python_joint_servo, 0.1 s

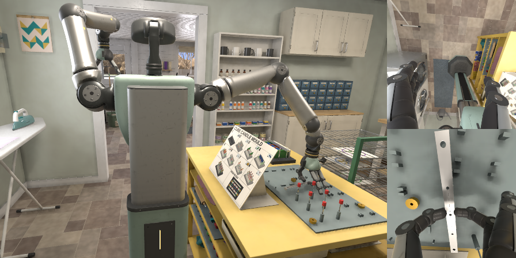R joints 0 114 -111 89 22 25 -99, -35 -749 882, 0 0 -100, -98 -17 0, 12, tips 0 -18 129, 23 96 135, 0 12 129, -23 97 134. L joints 161 17 -145 85 -84 66 -143, 508 225 1363, 0 0 -100, 0 -100 0, 126, tips 0 76 145, 23 -74 147, 0 -74 147, -23 -74 147. Torso joints 785. Base. Camera -909 57 1432, 94 -23 -26, -23 -97 3
right.servo_j([0.005, 1.987, -1.946, 1.545, 0.378, 0.431, -1.735])
right.gripper.move(0.012)
right.move_thumb(0.000, -0.018, 0.129)
right.move_index(0.023, 0.096, 0.135)
right.move_middle(0.000, 0.012, 0.129)
right.move_ring(-0.023, 0.097, 0.134)
left.servo_j([2.807, 0.294, -2.531, 1.486, -1.459, 1.145, -2.491])
left.gripper.move(0.126)
left.move_thumb(0.000, 0.076, 0.145)
left.move_index(0.023, -0.074, 0.147)
left.move_middle(0.000, -0.074, 0.147)
left.move_ring(-0.023, -0.074, 0.147)
torso.move(0.785)
base.move(0.000, 0.000, 0.000)

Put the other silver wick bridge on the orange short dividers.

right.servo_j([-0.019, 2.085, -1.938, 1.598, 0.387, 0.483, -1.743])
right.gripper.move(0.000)
right.move_thumb(0.000, -0.006, 0.122)
right.move_index(0.023, 0.089, 0.140)
right.move_middle(0.000, -0.004, 0.120)
right.move_ring(-0.023, 0.090, 0.139)
left.servo_j([2.806, 0.294, -2.530, 1.486, -1.459, 1.145, -2.490])
